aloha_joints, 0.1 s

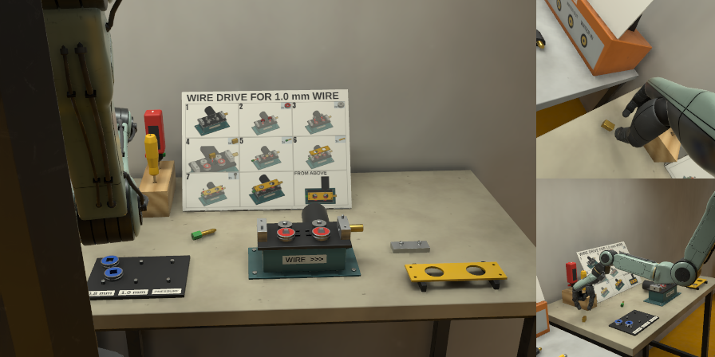R joints -31 18 82 12 -64 -20, 575 365 67, 0 0 -100, 65 76 0, 14, tips 19 33 149, 20 80 150, 8 52 90, -13 48 79. Torso joints 789. Base. Camera -461 -428 699, 85 31 -42, 34 -94 -1
[-0.545, 0.306, 1.432, 0.204, -1.122, -0.345, 0.12, 0.019, 0.033, 0.149, 0.020, 0.080, 0.150, 0.008, 0.052, 0.090, -0.013, 0.048, 0.079, 0.789, 0.000, 0.000, 0.000]

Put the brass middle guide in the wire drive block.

[-0.553, 0.302, 1.424, 0.200, -1.108, -0.340, 0.13, 0.019, 0.032, 0.149, 0.021, 0.080, 0.150, 0.008, 0.052, 0.090, -0.013, 0.048, 0.079, 0.789, 0.000, 0.000, 0.000]
